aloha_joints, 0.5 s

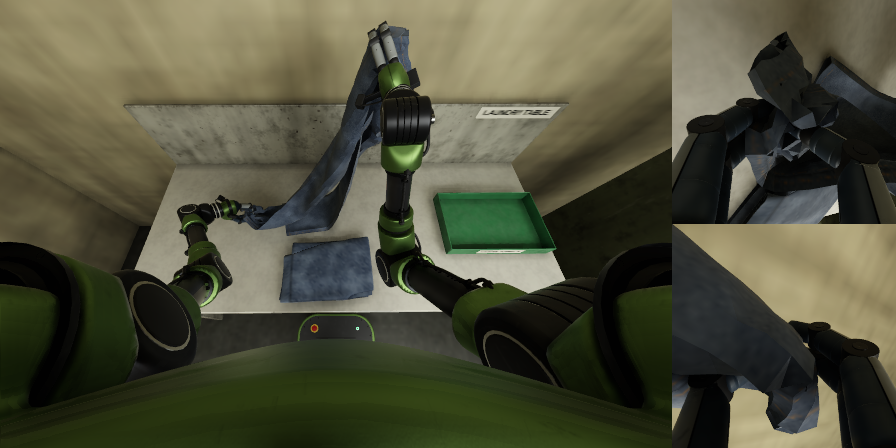R joints -17 26 133 -21 -85 -22, 660 -90 738, 91 24 33, -41 42 81, 0, tips 0 -6 141, 12 10 145, -12 10 145. L joints 37 24 48 71 -86 72, 585 379 115, 29 -42 -86, 49 -71 51, 0, tips 0 7 141, 12 -10 145, -12 -9 145. Torso joints 819. Base. Head 0 63. Camera 99 2 984, 45 0 -89, 0 -100 0
[0.641, 0.417, 0.843, 1.238, -1.496, 1.264, 0.00, 0.000, 0.007, 0.141, 0.012, -0.010, 0.145, -0.012, -0.009, 0.145, -0.298, 0.445, 2.315, -0.374, -1.484, -0.375, 0.00, 0.000, -0.006, 0.141, 0.012, 0.010, 0.145, -0.012, 0.010, 0.145, 0.819, 0.000, 0.000, 0.000, 0.001, 1.099]

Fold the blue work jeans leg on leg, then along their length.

[0.642, 0.416, 0.842, 1.236, -1.497, 1.263, 0.00, 0.000, -0.008, 0.133, 0.012, 0.004, 0.138, -0.012, 0.005, 0.138, -0.296, 0.446, 2.313, -0.370, -1.473, -0.373, 0.00, 0.000, 0.008, 0.134, 0.012, -0.005, 0.138, -0.012, -0.004, 0.138, 0.819, 0.000, 0.000, 0.000, 0.002, 1.099]
